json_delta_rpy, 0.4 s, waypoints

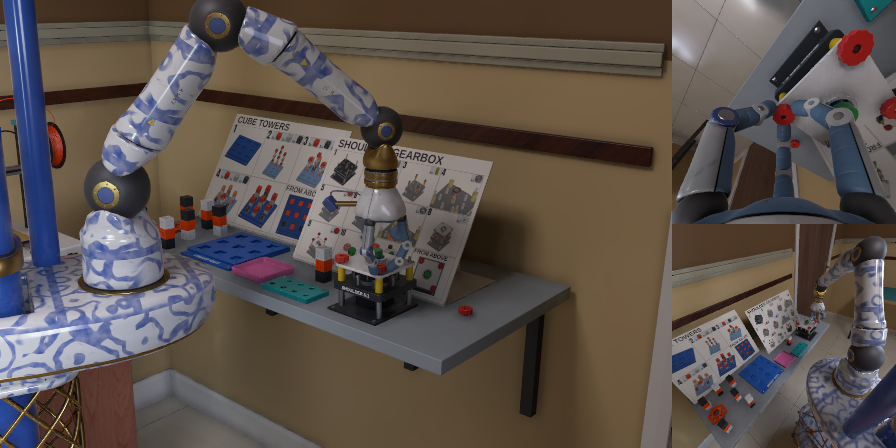R 490 -165 110, 0 0 -100, 82 57 0, 21, tips 0 -18 146, 16 9 146, -16 9 146. Base. Camera -137 -1352 583, 40 87 -28, 91 -41 0

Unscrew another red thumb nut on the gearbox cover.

{"arm": {"position": {"x": 0.2, "y": 0.0, "z": 0.6}, "rotation": {"roll": 0.0, "pitch": 0.1, "yaw": 50.9}, "grip": 0.04, "thumb": {"thumb_x": 0.0, "thumb_y": 12.1, "thumb_z": -5.9}, "index": {"index_x": -14.4, "index_y": -9.2, "index_z": -8.0}, "middle": {"middle_x": 14.8, "middle_y": -7.8, "middle_z": -7.9}}}
